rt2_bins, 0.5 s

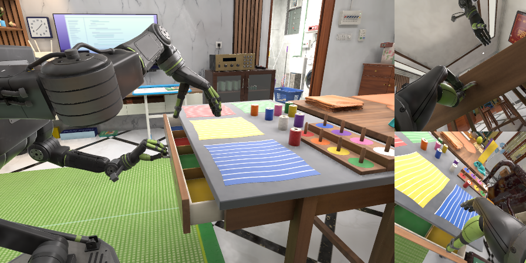R 560 -49 872, 0 0 -100, 100 0 0, 96, tips 15 -12 123, 21 106 124, 4 106 125, -13 107 122, -28 104 102. L 468 161 663, 97 -15 -18, -17 3 -98, 0, tips 16 -39 122, 21 -49 125, 6 -45 122, -12 -47 122, -29 -51 110. Base. Camera 433 -675 1041, 19 92 -33, 98 -21 -2

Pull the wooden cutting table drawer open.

0 128 128 128 128 128 128 0 128 128 128 128 128 128 128 128 128 128 128 128 128 128 128 92 128 128 128 128 128 255 128 128 128 128 128 128 128 128 128 128 128 128 128 128 128 128 128 128
